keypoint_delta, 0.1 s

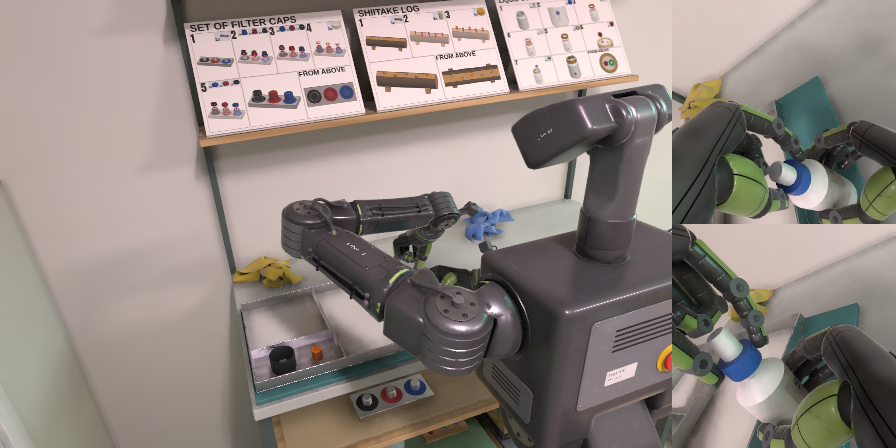R 156 619 919, -90 35 -28, -30 0 96, 43, tips 15 18 124, 21 75 125, 4 76 125, -12 75 122, -27 72 110. L 154 552 920, -1 100 -1, 43 0 -90, 5, tips -2 -32 124, 31 -61 126, 7 -44 74, -10 -41 66, -21 -40 59. Base. Camera 699, -4 41 91, 100 9 0

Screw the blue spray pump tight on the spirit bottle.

R500501500496498514504498486t500522495i499487498m499493498r501496499l500500500 L500500500502500495497500505t500505500i500495500m500500500l500500500 B500500500
